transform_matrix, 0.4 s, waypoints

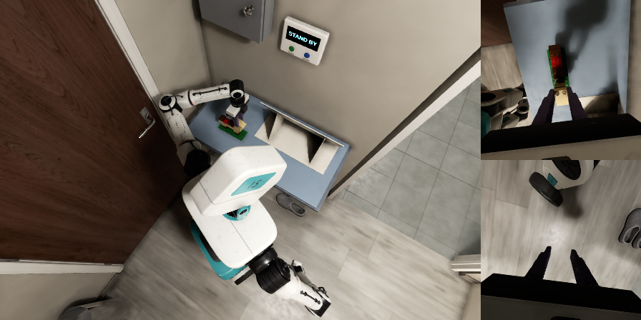R 190 -340 440, 0 0 -100, 87 50 0, 50. L 361 414 998, 0 0 -100, 93 38 0, 31. Base. Camera -14 -182 2128, 21 34 -92, 82 -57 -2
right matrix: -0.499 0.867 -0.001 0.190 0.867 0.499 0.000 -0.340 0.000 -0.001 -1.000 0.440; gripper: 0.050
left matrix: -0.378 0.926 -0.001 0.361 0.926 0.378 -0.004 0.414 -0.004 -0.003 -1.000 0.998; gripper: 0.031
base: 0.000 0.000 0.000

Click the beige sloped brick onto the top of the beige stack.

right matrix: -0.499 0.867 0.004 0.190 0.867 0.499 0.003 -0.340 0.001 0.005 -1.000 0.440
left matrix: -0.386 0.922 -0.001 0.360 0.922 0.386 -0.004 0.415 -0.003 -0.003 -1.000 0.995; gripper: 0.000
